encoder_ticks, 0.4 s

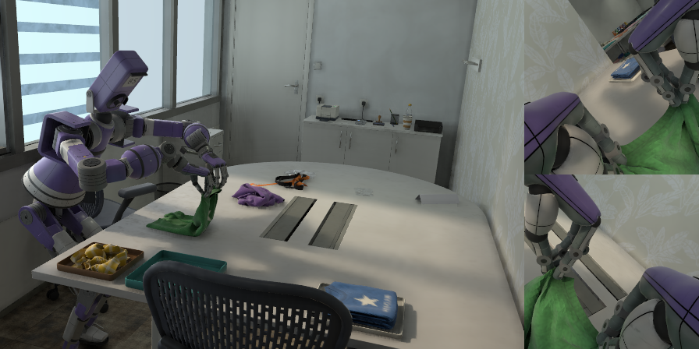R joints 108 43 -74 112 45 -60 48, 593 -53 179, 25 12 -96, 86 42 28, 0, tips 15 41 124, 22 48 125, 4 50 126, -13 47 122. L joints 116 45 -83 112 47 -55 52, 597 63 181, 25 -12 -96, -86 42 -27, 0, tips 14 -40 125, 23 -52 126, 5 -52 126, -12 -47 121. Torso joints 330. Base. Camera 1348 -1859 782, -27 93 -26, 95 30 6
3272,2538,1207,3325,2555,1368,2596,0,15,41,124,22,48,125,4,50,126,-13,47,122,3362,2565,1099,3319,2580,1426,2636,0,14,-40,125,23,-52,126,5,-52,126,-12,-47,121,330,0,0,2048

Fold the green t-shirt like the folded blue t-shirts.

3272,2540,1207,3330,2554,1365,2599,0,17,64,114,19,35,118,5,41,122,-13,47,122,3363,2567,1100,3325,2578,1423,2639,0,17,-65,113,20,-37,119,5,-44,122,-12,-47,121,330,-36,5,2049
